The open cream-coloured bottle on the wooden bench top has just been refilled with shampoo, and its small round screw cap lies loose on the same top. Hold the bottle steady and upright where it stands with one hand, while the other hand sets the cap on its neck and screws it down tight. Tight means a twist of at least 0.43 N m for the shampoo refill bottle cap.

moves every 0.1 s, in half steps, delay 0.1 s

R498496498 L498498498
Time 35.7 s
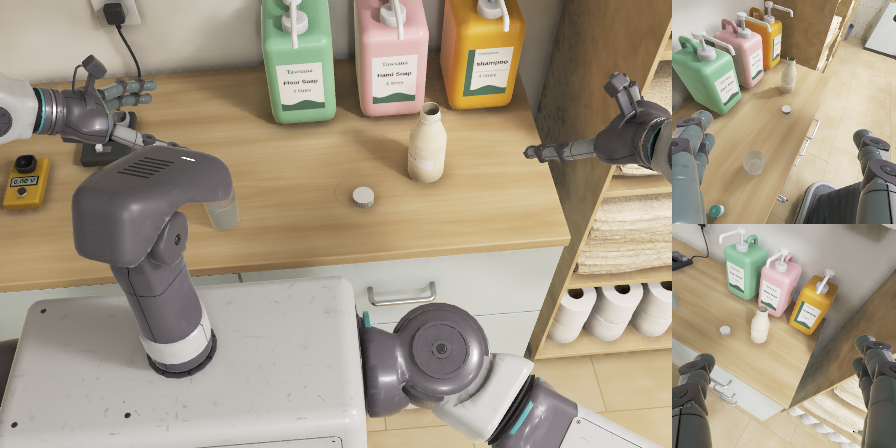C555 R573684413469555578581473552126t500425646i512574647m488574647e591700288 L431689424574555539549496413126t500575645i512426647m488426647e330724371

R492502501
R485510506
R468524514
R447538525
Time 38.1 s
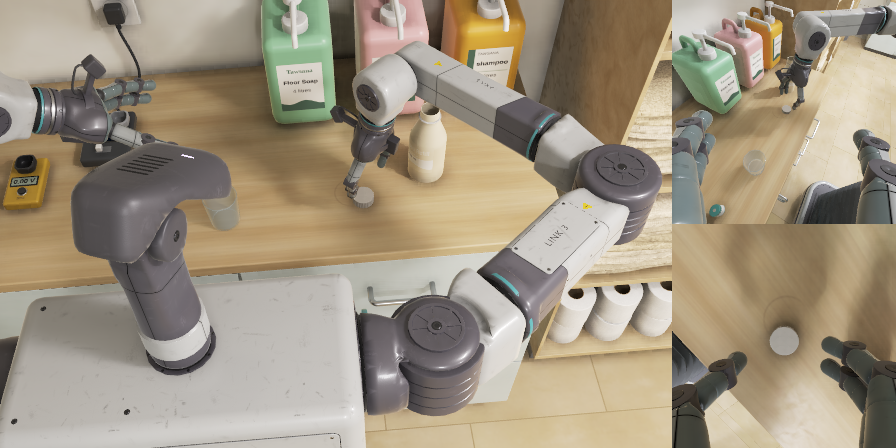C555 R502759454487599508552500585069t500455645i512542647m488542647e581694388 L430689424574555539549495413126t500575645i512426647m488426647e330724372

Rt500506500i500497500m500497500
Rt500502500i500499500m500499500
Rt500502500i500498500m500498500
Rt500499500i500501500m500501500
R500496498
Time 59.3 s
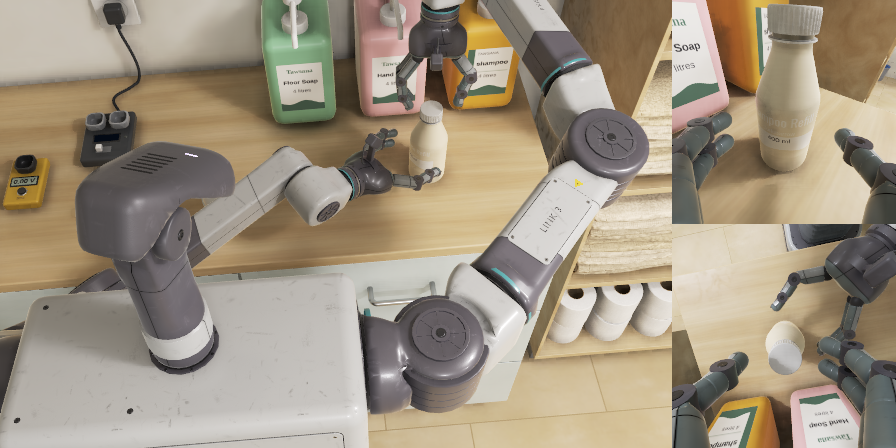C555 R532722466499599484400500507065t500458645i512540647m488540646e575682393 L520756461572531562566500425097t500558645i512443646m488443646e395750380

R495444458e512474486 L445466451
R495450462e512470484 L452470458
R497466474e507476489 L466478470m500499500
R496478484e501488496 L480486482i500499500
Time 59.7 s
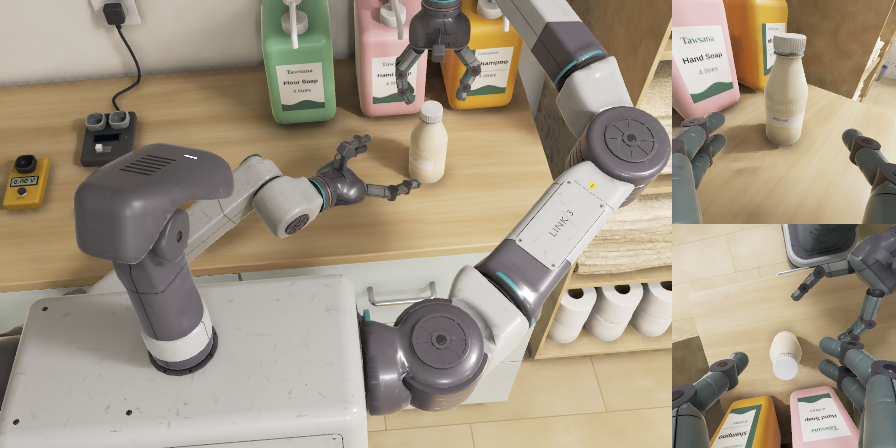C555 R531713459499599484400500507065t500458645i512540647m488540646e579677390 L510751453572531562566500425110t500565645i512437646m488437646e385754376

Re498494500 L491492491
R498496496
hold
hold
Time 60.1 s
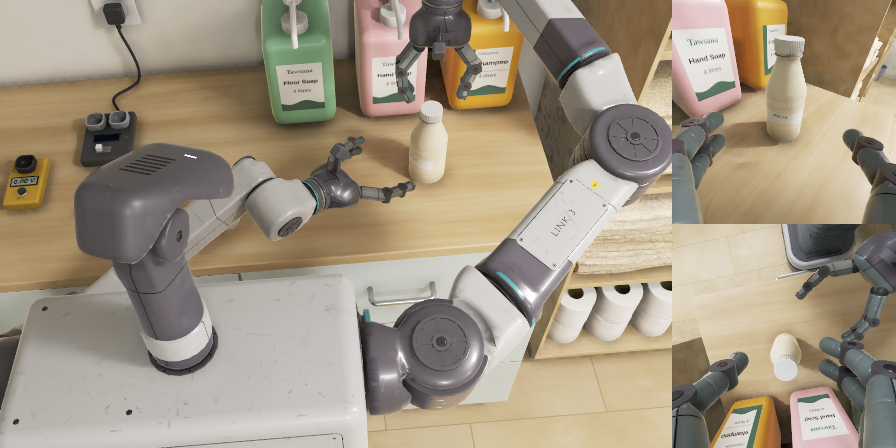C555 R531712459499599484400500507065t500458645i512540647m488540646e579676389 L509750452572531562566500424111t500565645i512437647m488437647e384754376

hold
hold
hold
hold
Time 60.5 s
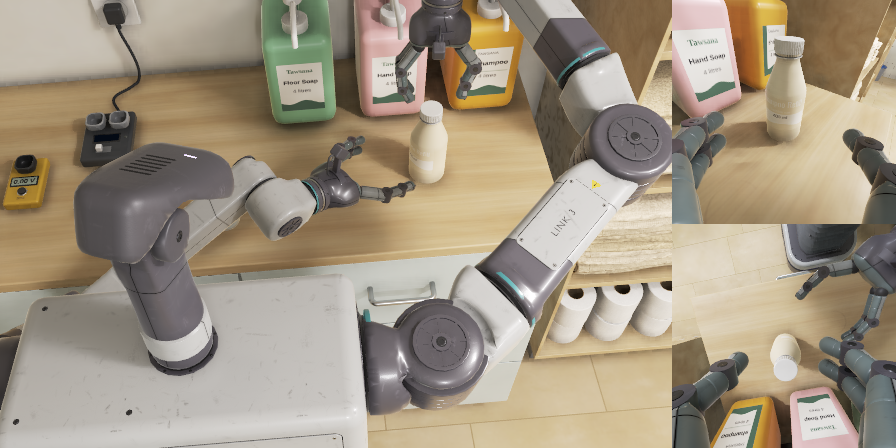C555 R531712458499599484400500507065t500458645i512540647m488540646e579676389 L509750452572531562566500424111t500565645i512437647m488437647e384754376

hold
hold
hold
hold
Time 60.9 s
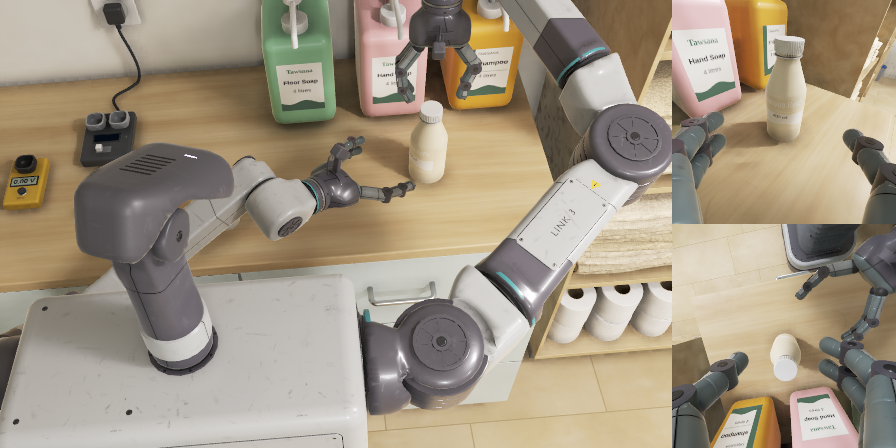C555 R531712458499599484400500507065t500458645i512540647m488540646e579676389 L509750452572531562566500424111t500565645i512437647m488437647e384754376

done
